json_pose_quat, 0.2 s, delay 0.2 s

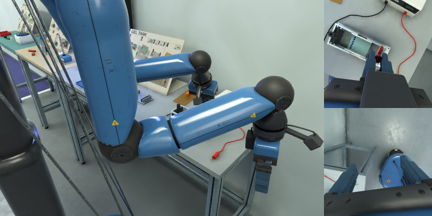R 386 -364 161, 10 -5 -99, -85 -52 -6, 94. L 523 -1 138, 37 20 -91, 45 -89 0, 15. Base. Camera -57 -587 619, 46 72 -52, 83 -55 -3
{"right": {"position": [0.386, -0.364, 0.161], "rotation": [0.003, -0.871, 0.488, -0.058], "gripper": 0.094}, "left": {"position": [0.523, -0.001, 0.138], "rotation": [0.053, -0.950, -0.228, -0.209], "gripper": 0.015}, "base": [0.000, 0.000, 0.000]}

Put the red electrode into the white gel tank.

{"right": {"position": [0.385, -0.363, 0.161]}, "left": {"position": [0.524, -0.011, 0.121], "rotation": [0.049, -0.950, -0.227, -0.209], "gripper": 0.010}}
